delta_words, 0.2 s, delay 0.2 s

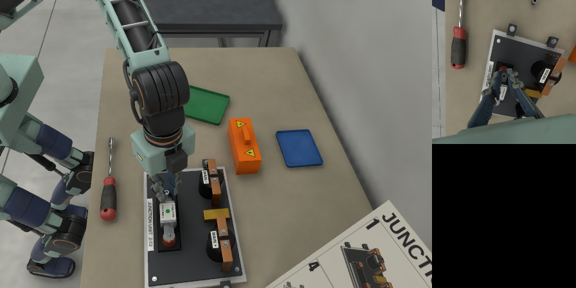R -49 603 364, 1 100 0, 79 -1 62, 17. Camera 674, 7 77 63, 100 -9 0

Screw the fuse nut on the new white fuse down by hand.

R up 4 tipaway 0 close 1
